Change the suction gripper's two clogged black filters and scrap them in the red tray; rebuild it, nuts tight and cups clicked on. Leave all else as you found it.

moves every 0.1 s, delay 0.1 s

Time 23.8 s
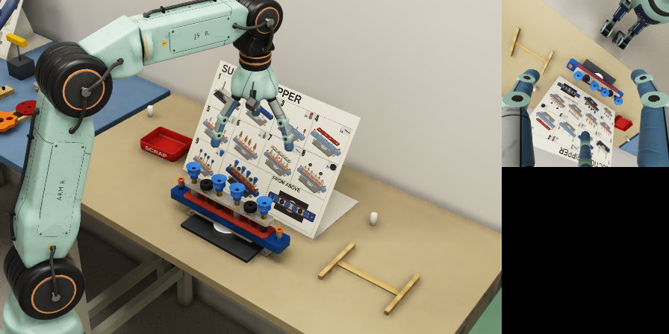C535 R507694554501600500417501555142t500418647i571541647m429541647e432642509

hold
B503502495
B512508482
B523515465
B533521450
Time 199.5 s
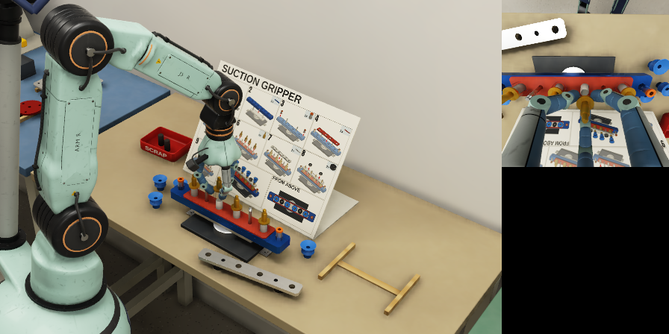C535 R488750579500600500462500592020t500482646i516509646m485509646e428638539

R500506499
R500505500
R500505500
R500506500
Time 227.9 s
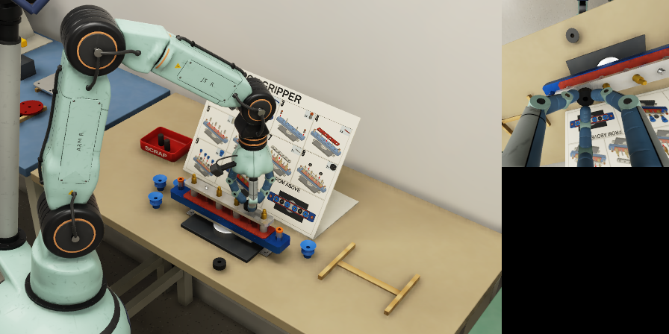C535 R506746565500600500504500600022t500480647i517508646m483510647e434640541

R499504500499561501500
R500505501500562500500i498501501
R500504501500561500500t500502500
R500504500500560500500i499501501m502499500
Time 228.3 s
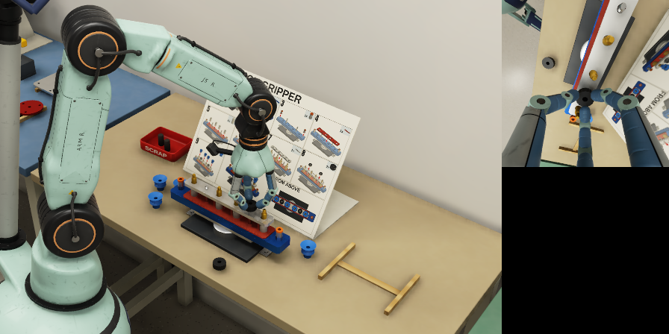C535 R506746564500600500581500559023t500480647i516509647m482509647e435640541

R500504501499561500500
R500504501499561500500m503499499
R500504501500561500500t500503500i498499499
R501504501500562500500m504499499
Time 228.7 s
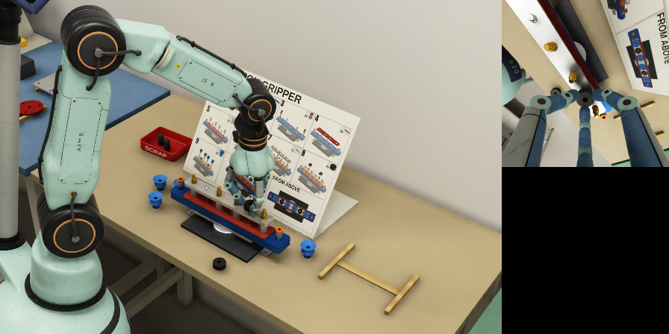C535 R506746564500600500597500474024t500480647i517511648m482510647e435640541

R501503501500562500500t500503499i497498498
R501503501500562500500t500504498m504498499
R501503500499561500500
R501503500499561500500i497497498m505497498
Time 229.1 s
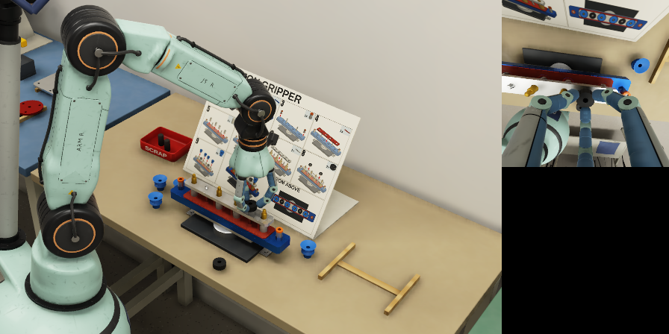C535 R506746565500600500539500408025t500480647i517511647m482511647e435640541

R501503500500561500500
R501502500500562500500t500504498m506497498
R501502500499561500500i496496498
R501502500499556500500t500504498m506496498
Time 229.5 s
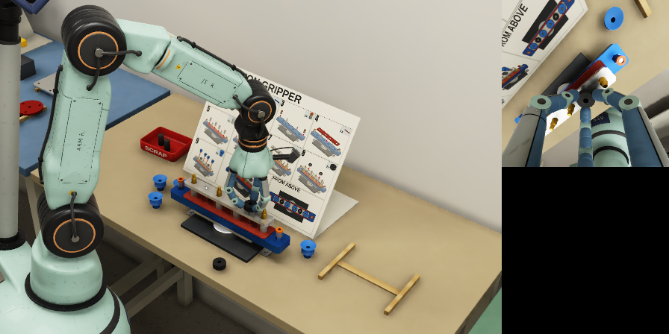C535 R506747565500600501452500412024t500481647i518511647m482511647e435640541

R500502500499537500500i495496498
R500502500500514500500t500504499
Ri494496498m506495498
Rt500505499
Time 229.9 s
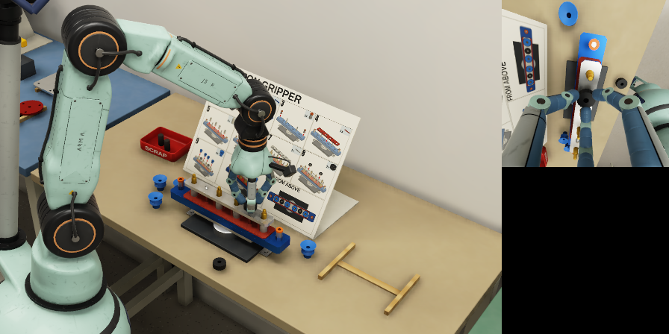C535 R506747565500600500414500449024t500481647i518510647m483511647e435640541

R501501499t500501499i496497498m503497498
R501497499i497498498m502497498
R500494500500497500500t500500498m502497497
R500495500500476500500i497498498
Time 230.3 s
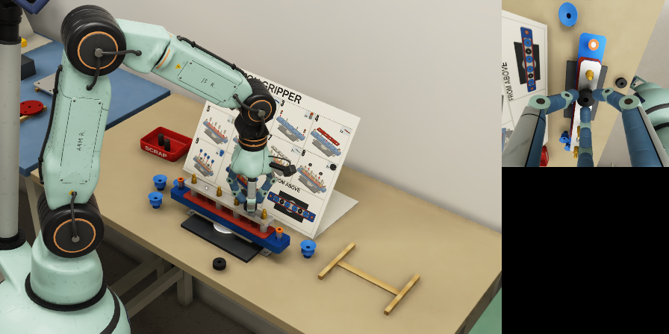C535 R506746565500600500414500449024t500480646i518510646m483510647e435640541

R500498500500453500500t500498500i500500499m499500499
R501500500500443500500t500497501i503502501m497503501
R500500500501441500500m496503502
R500500500501440500500
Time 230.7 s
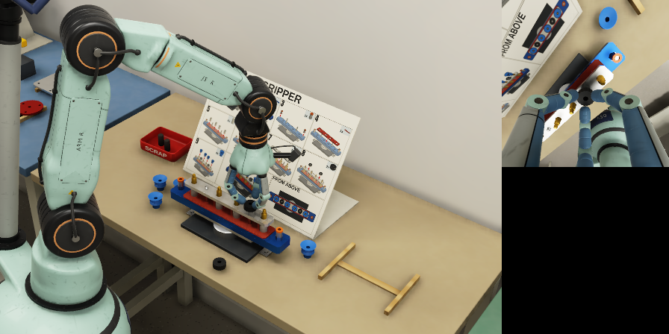C535 R506745565500600500466500406024t500479646i517510646m483509645e434640541

R500500500501440500500
R500500500500439500500
R500500500500440500500
R500500500501441500500
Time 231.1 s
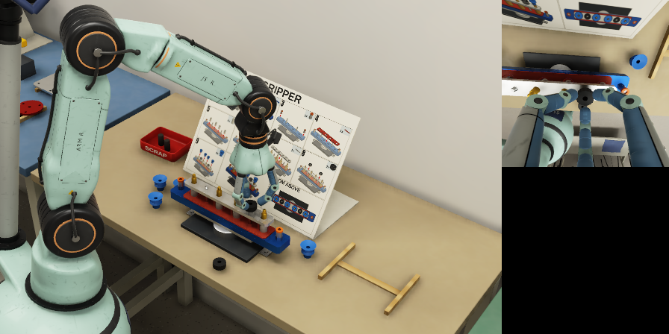C535 R506745565500600500553500415027t500478646i519511646m481511646e434640541

R500500500501440500500
R500500500501440500500
R500500500500441500500
R500500500500441500500
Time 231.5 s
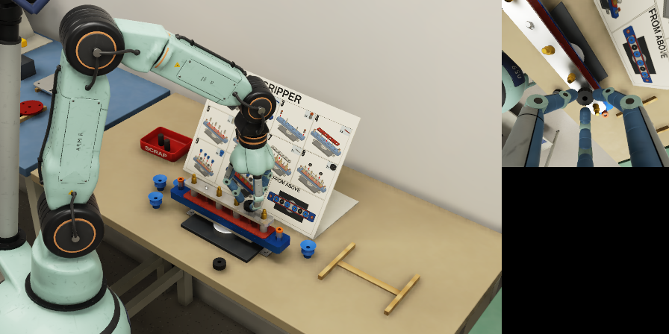C535 R506745565500600500599500489027t500478646i519511646m481511646e434640541

R500500500501440500500
R500500500501440500500
R500500500500440500500t500503500i498499500m503499500
R500500500500440500500t500508497i490494495m511494495
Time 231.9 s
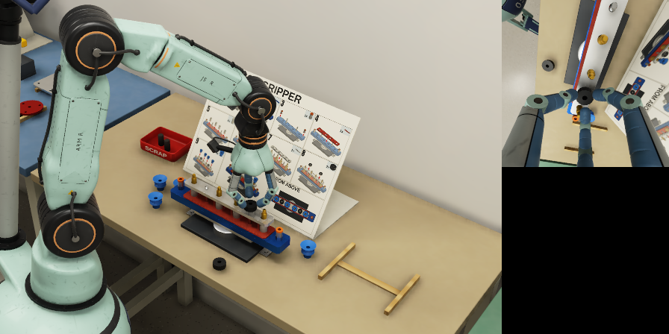C535 R506745565500600500571500570027t500478646i519511646m481511646e434640541

R500500500500440500500t500503500i498499500m502499500
R500500500500441500500t500509496i487493494m512493494
R500500500501440500500t500497502i503502502m497502502
R500500500501440500500t500507497i491495495m510494495
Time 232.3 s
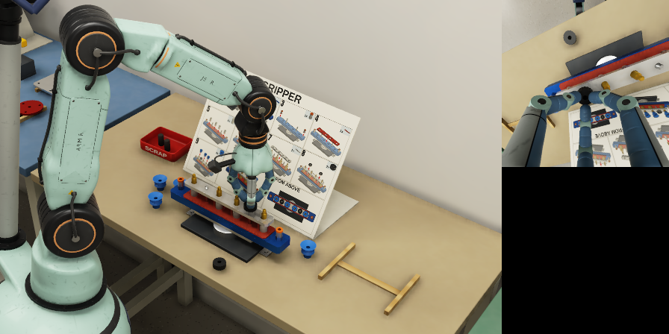C535 R506745565500600500489500599009t500486644i510506643m490506643e434640541

R500500500500440500500t500495503i507504504m493504504
R500500500500440500500
R500500500501440500500
R500502500501441500500
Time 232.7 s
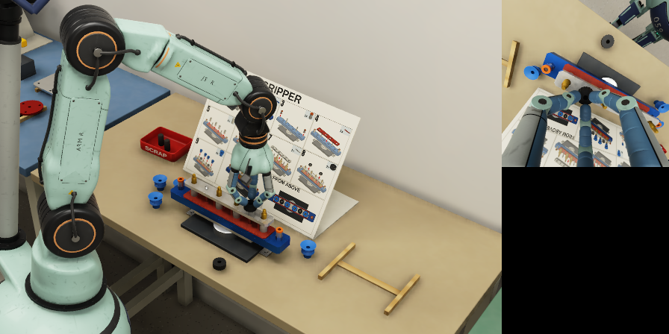C535 R506745565500600500415500552018t500482646i514508646m486508646e434640541

R500504500500445499500
R500505500500465499500
R500506500500492500500
R501506500500523500500
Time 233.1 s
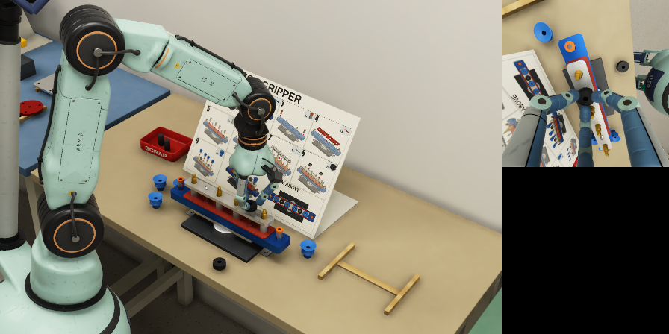C535 R506746565500600500400500492021t500481647i515511646m483509647e434640541

R501505500500548500500i503498501
R500505500500559500500m501499500
R500505500500561500500
R501505500500561500500t500501499i502500502m501498499
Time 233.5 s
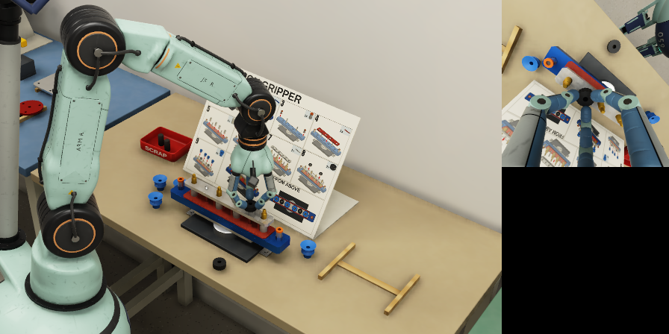C535 R506746565500600500417500556022t500480647i516508645m484511647e434640541

R501505500500561500500i502501502
R500505500499561501500t500502499m500497499
R500505500499561501500
R500504500500562500500t500504499i497500500m504496498
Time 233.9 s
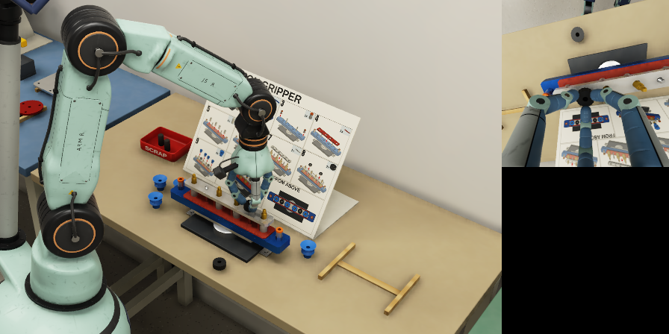C535 R506746565500600500493500600022t500480647i517508646m484510646e435640541

R500504500500561500500t500506498i494498498m507496497
R500504500499562500500
R500504500499561500500m507497497
R500504500499560500500i496498499m507497497
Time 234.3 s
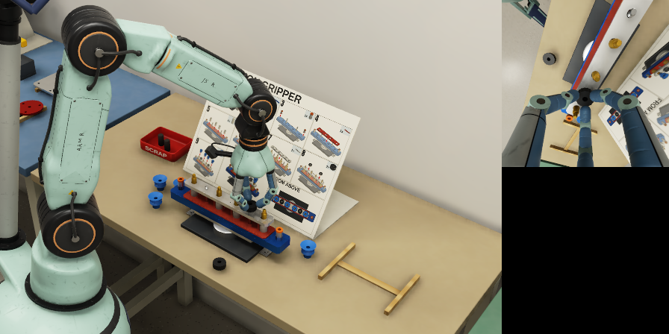C535 R506746564500600500580500560021t500480647i515508645m484509646e435640541

R500504501500562500500
R500505501500561500500
R500504501499561500500
R500504501499562500500
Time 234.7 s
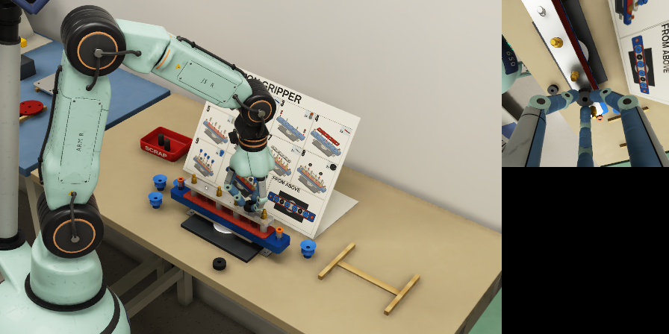C535 R506746564500600500599500485021t500480647i515508645m484510646e435640541

R500505501500562500500
R500504501500561500500
R501504501499561501500
R501505501499562501500
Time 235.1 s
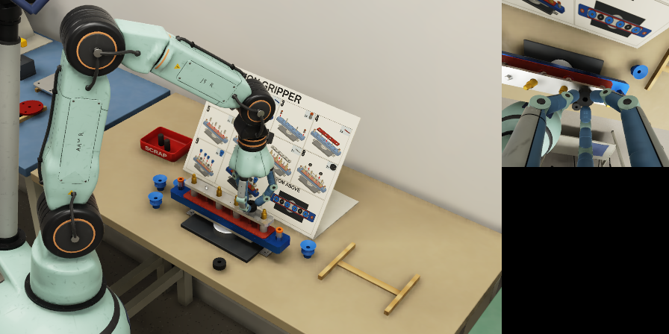C535 R506746564500600500550500413021t500481646i515508645m484510646e434640541

R501505501500562500500
R501504501500561500500i498496499m508497497
R501504501499561500500
R501505501499560500500
